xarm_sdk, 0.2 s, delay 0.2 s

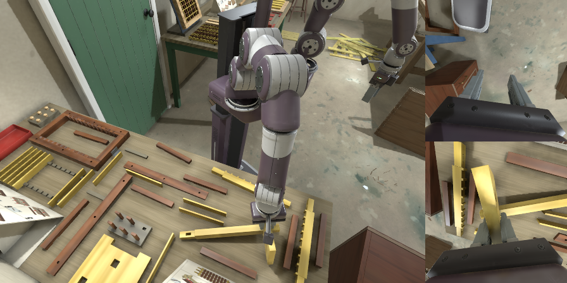R 388 -378 132, 10 13 -99, -62 -77 -17, 22. L 333 331 274, 0 0 -100, 1 100 0, 54. Base. Camera 471 -698 845, -49 44 -75, 65 76 2
right.set_servo_cartesian([388.2, -377.9, 132.4, -170.5, 0.0, -39.0])
right.set_gripper_position(201)
left.set_servo_cartesian([333.3, 331.5, 274.1, 180.0, 0.2, 179.7])
left.set_gripper_position(490)
base.move(0.0, 0.0, 0.0)

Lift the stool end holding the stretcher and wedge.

right.set_servo_cartesian([387.7, -376.9, 139.4, -170.4, 0.0, -39.1])
right.set_gripper_position(0)
left.set_servo_cartesian([332.3, 329.4, 271.9, 180.0, 0.1, 179.7])
left.set_gripper_position(535)
base.move(0.0, -0.1, 0.0)
